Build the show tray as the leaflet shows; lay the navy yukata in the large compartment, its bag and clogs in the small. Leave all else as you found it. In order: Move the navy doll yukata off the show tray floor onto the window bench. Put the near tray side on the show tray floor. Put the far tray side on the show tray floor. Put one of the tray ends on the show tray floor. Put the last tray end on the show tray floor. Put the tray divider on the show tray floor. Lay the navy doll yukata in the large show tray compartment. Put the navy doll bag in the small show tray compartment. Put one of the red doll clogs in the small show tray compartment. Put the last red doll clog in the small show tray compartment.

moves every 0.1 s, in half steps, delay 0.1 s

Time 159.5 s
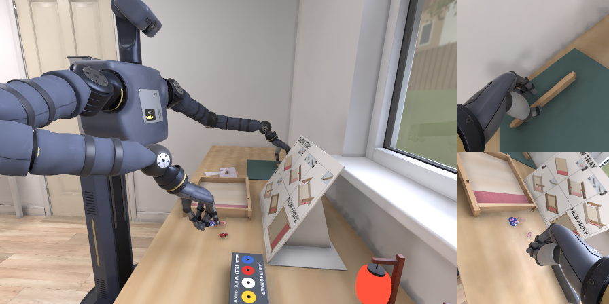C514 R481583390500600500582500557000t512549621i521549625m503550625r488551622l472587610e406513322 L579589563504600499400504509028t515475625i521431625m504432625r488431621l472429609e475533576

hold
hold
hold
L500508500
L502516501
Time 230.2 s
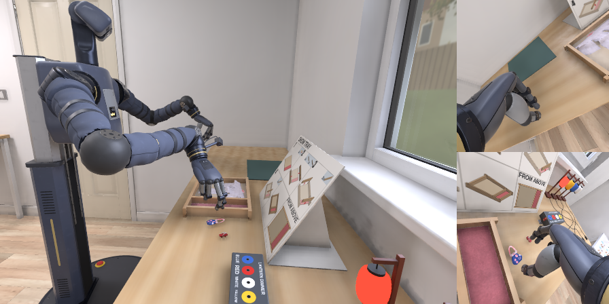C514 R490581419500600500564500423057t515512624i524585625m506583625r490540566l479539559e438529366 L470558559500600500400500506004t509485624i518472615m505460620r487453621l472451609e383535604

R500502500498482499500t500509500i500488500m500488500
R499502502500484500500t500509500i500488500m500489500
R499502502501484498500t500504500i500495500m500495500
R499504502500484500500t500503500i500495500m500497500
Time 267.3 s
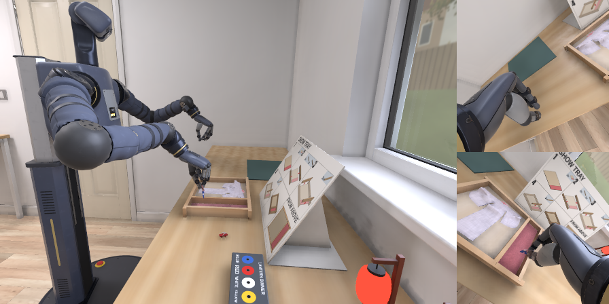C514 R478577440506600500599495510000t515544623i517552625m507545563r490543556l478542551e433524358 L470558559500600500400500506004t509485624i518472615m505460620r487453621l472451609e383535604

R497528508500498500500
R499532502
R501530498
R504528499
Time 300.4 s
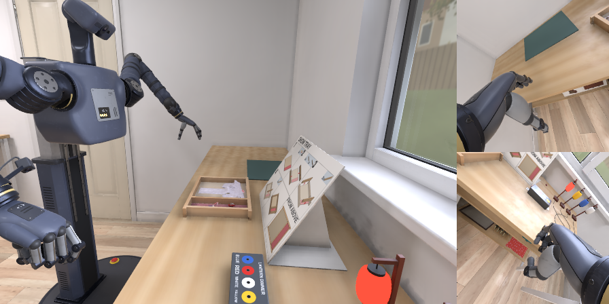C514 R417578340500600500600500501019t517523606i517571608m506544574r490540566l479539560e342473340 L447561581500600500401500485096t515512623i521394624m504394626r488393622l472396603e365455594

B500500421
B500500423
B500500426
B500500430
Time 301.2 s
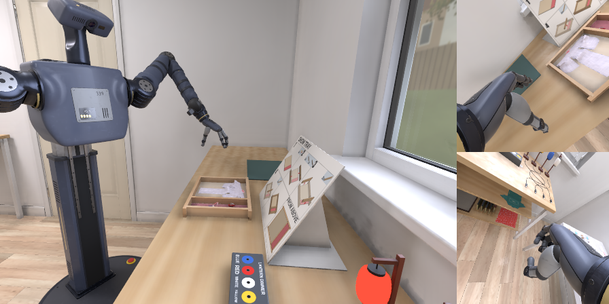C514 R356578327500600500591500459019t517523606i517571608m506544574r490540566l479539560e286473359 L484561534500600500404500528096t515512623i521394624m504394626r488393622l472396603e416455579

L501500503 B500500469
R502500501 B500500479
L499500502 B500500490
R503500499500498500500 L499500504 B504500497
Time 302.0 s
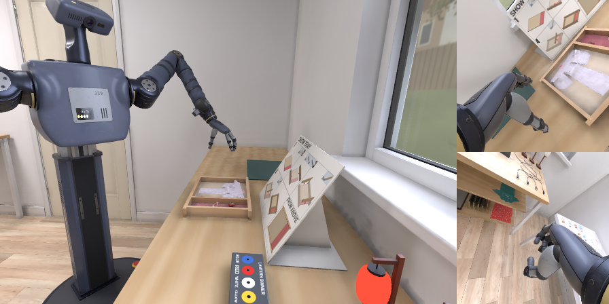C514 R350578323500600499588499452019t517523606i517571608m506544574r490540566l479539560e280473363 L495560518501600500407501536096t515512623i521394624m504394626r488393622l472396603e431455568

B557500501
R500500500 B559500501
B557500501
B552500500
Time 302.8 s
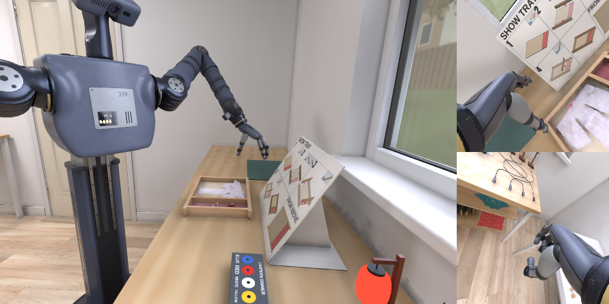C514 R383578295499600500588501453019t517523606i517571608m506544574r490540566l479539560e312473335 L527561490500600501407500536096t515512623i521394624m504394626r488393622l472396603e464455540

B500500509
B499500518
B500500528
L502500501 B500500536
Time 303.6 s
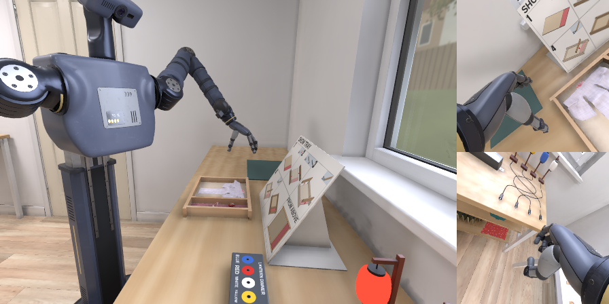C514 R409578295500600500595500469019t517523606i517571608m506544574r490540566l479539560e331473322 L515560513500600500402500518096t515512623i521394624m504394626r488393622l472396603e448455548

L500500500 B500500570
B500500574
L499500502 B500500578
B500500580
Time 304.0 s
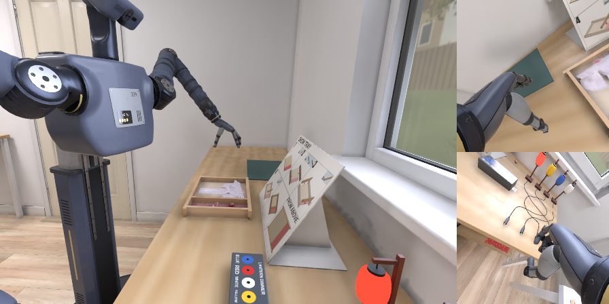C514 R440578301500600500600500491019t517523606i517571608m506544574r490540566l479539560e357473311 L497560538500600500400500496096t515512623i521394624m504394626r488393622l472396603e424455557

R502500501 B500500581
B500500580
B500500579
B500500577
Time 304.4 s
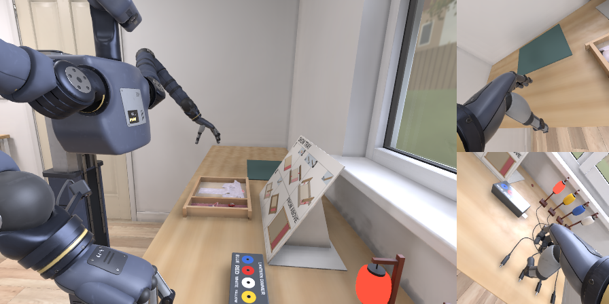C514 R473578316500600500599500515019t517523606i517571608m506544574r490540566l479539560e390473306 L470560559500600500404500471096t515512623i521394624m504394626r488393622l472396603e394455560

B500500574
B500500569
R498500499 B500500564
B500500558
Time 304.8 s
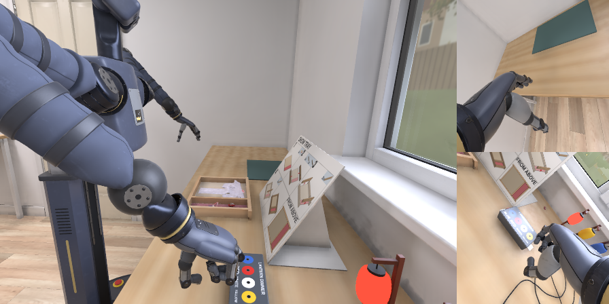C514 R498578336500600500593500537019t517523606i517571608m506544574r490540566l479539560e420473308 L442560573500600500413500451096t515512623i521394624m504394626r488393622l472396603e367455557

B500500550
B500500542
R499500497 L502500501 B500500534
B500500525
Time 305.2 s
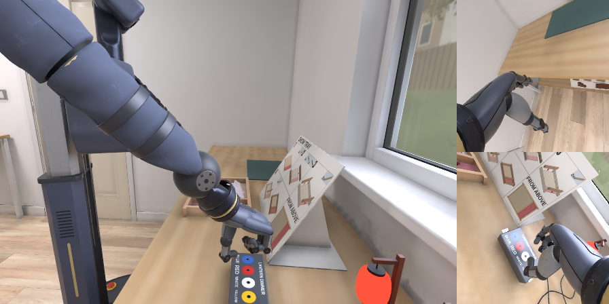C514 R512578352500600500587500550019t517523606i517571608m506544574r490540566l479539560e441473313 L422560578500600500421500439096t515512623i521394624m504394626r488393622l472396603e349455551

B500500516
R499500497 L503500499
hold
hold
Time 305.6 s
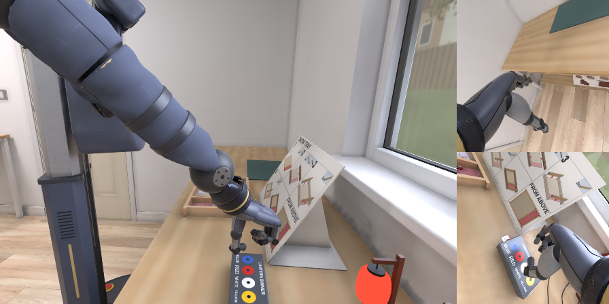C514 R515578356500600500585500553019t517523606i517571608m506544574r490540566l479539560e447473316 L417561579500600500423500436096t515512623i521394624m504394626r488393622l472396603e343455549

hold
hold
R506500500t500498500i500502500
R513502498
R525504496498500499500t500498500
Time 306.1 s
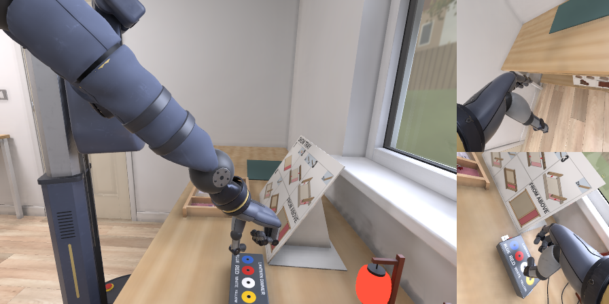C514 R515578356500600500585500553019t517523606i517571608m506544574r490540566l479539560e447473316 L417561579500600500423500436096t515512623i521394624m504394626r488393622l472396603e344455549

R534506495
R541508493498500499500
R547508494
R551508495499500497500
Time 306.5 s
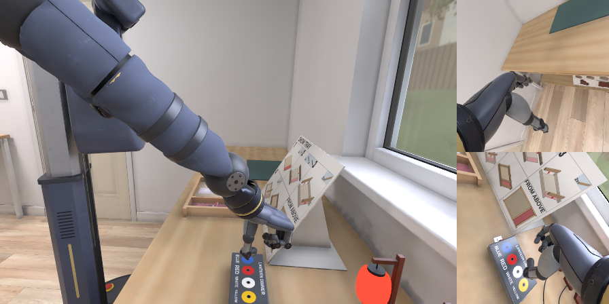C514 R523579355500600499585500553023t517521606i517573608m506544574r490540566l479539560e450478315 L417561579500600500423500436096t515512623i521394624m504394626r488393622l472396603e344455549

R553508494497500497500
R551508493
R551508495
R550510497498502499500
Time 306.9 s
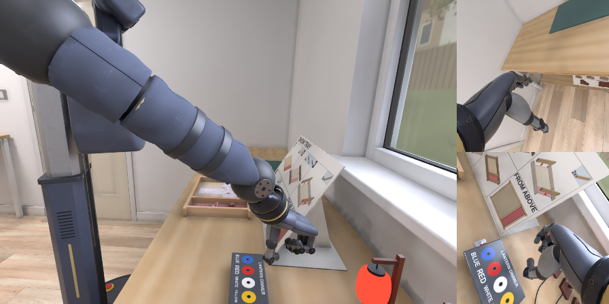C514 R534581354501600497585500553023t517521606i517573608m506544574r490540566l479539560e455487314 L417561579500600500423500436096t515512623i521394624m504394626r488393622l472396603e344455549

R550512497
R550514497
R550514497
R549514499
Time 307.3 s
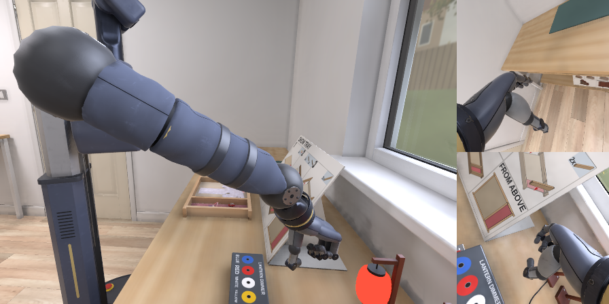C514 R545584353501600497585501552023t517521606i517573608m506544574r490540566l479539560e460497315 L417560579500600501423500436096t515512623i521394624m504394626r488393622l472396603e344455549

R549514499
R549516499
R547518500
R547518500499500497500
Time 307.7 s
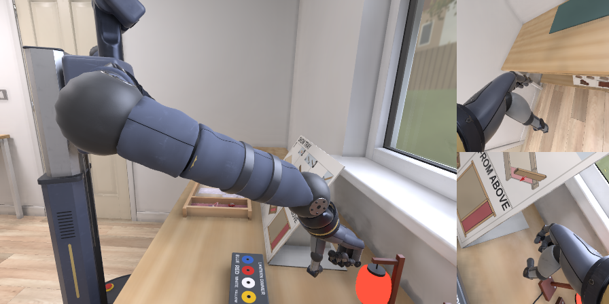C514 R556587353501600497585501552023t517521606i517573608m506544574r490540566l479539560e467507319 L417560579500600501423500436096t515512623i521394624m504394626r488393622l472396603e344455549

R547516498
R542514500
R535512502
R526508499
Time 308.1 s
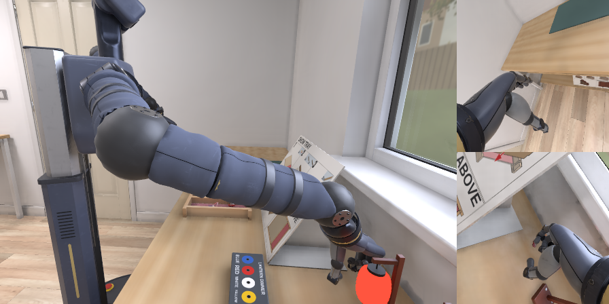C514 R566591353502600497585500553023t517521606i517573608m506544574r490540566l479539560e473516324 L417560579500600501423500436096t515512623i521394624m504394626r488393622l472396603e344455549

R518504498500500500500
L498500499
R502500501
hold
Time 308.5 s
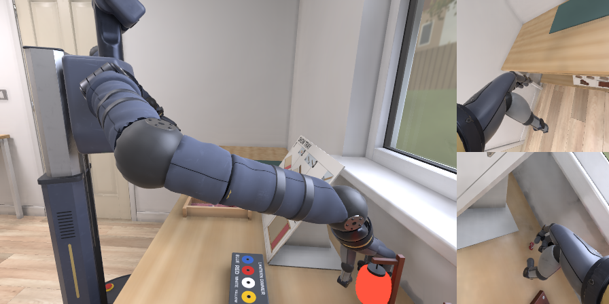C514 R570592353502600497585500553023t517521606i517573608m506544574r490540566l479539560e476519327 L417561579500600501423500436096t515512623i521394624m504394626r488393622l472396603e344455549

hold
R502502501
R506502500
R510502502
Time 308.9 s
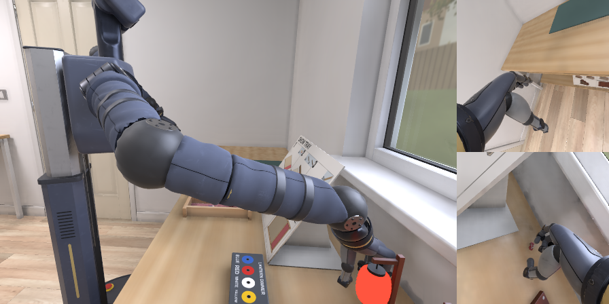C514 R571593353502600496585500553023t517521606i517573608m506544574r490540566l479539560e476519327 L417561579500600501423500436096t515512623i521394624m504394626r488393622l472396603e344455549

R515504501500498500500
R518506502
R518508504498498499500
R518508502
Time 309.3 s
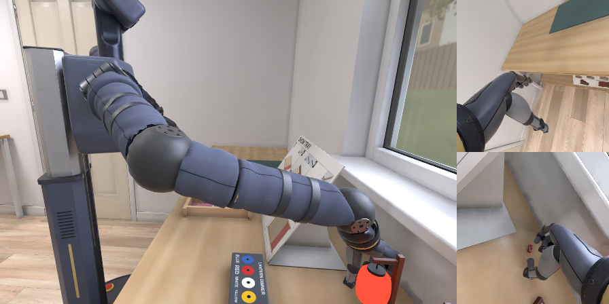C514 R574594353502600497584500554023t517521606i517573608m506544574r490540566l479539560e479522329 L417561579500600501423500436096t515512623i521394624m504394626r488393622l472396603e344455549

R520508503
R518510502500498500500
R516514504
R512516502
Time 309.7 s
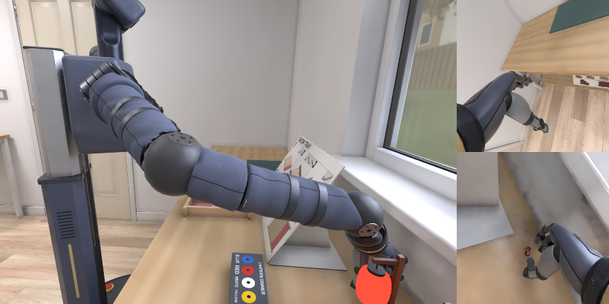C514 R578596354502600496584501555023t517521606i517573608m506544574r490540566l479539560e482525333 L417561579500600501423500436096t515512623i521394624m504394626r488393622l472396603e344455549

R506518500
R502518501
R500516500
R500512500
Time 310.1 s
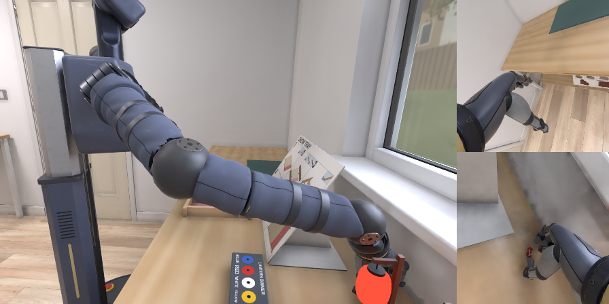C514 R579600354502600496584501555023t517521606i517573608m506544574r490540566l479539560e484528337 L417561579500600501423500436096t515512623i521394624m504394626r488393622l472396603e344455549

R500508500
R500504500
R500502500
hold
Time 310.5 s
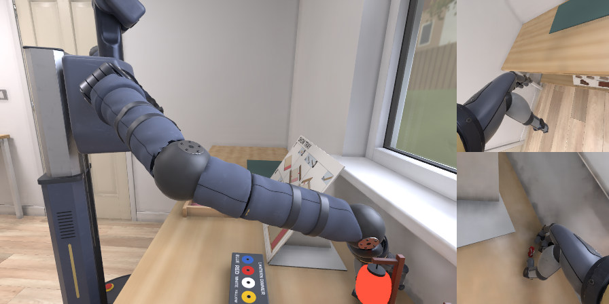C514 R579601354502600496584500555023t517521606i517573608m506544574r490540566l479539560e484529337 L417561579500600501423500436096t515512623i521394624m504394626r488393622l472396603e344455549

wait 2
R498502499499500497500
R498506499499500496500
R498508499
R497508501
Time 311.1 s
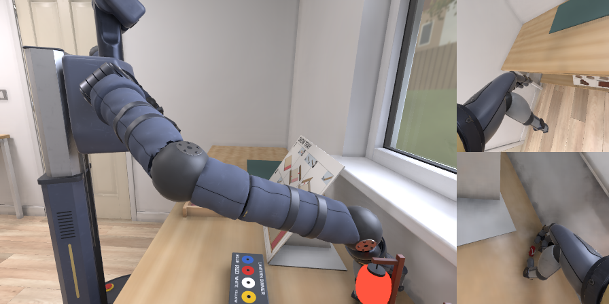C514 R579602354504600496584499555023t517521606i517573608m506544574r490540566l479539560e484529337 L417561579500600500423500436096t515512623i521394624m504394626r488393622l472396603e344455549

hold
R498504499
Ri499500500
R500504500
hold
R499504497
L502500501
R500504500i499501501
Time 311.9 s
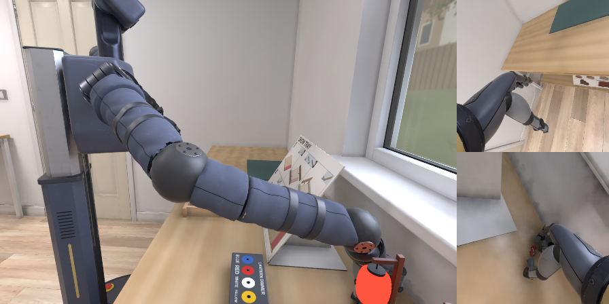C514 R579603354504600496584499555022t517521606i517573607m506544574r490540566l479539560e484529337 L417561579500600500423500436096t515512623i521394624m504394626r488393622l472396603e344455549

R498504499
hold
hold
R500504500
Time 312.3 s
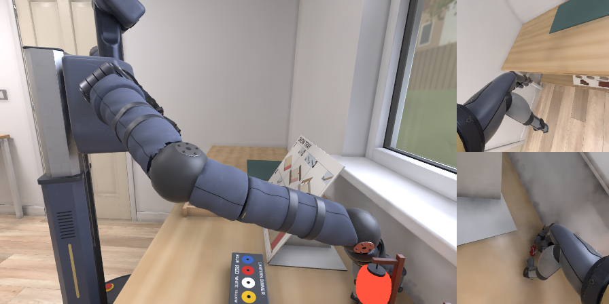C514 R579603354504600496584499555023t517521606i517573607m506544574r490540566l479539560e483529337 L417561579500600500423500436096t515512623i521394624m504394626r488393622l472396603e344455549

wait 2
Rt501505500i501495501
R500502500
R500504500
Rt500502500i500495500
Ri500495500
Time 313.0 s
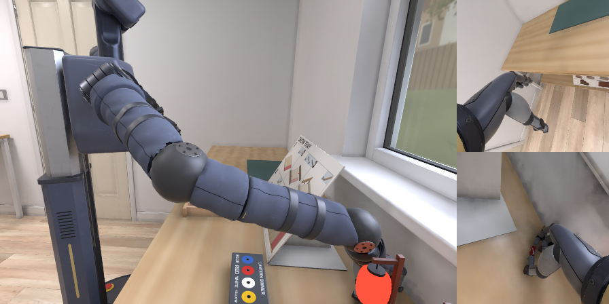C514 R579603354504600496584498555016t517525606i517569608m506544574r490540566l479539560e484529337 L417561579500600500423500436096t515512623i521394624m504394626r488393622l472396603e344455549

Rt500502500i500495500
R499502497t500503500i500495500
Rt500499500i500500501
R498504499t500501499i500498499m500500499r500500499l500500499
Rt500503498i500497498m500500497r500500497l501500497
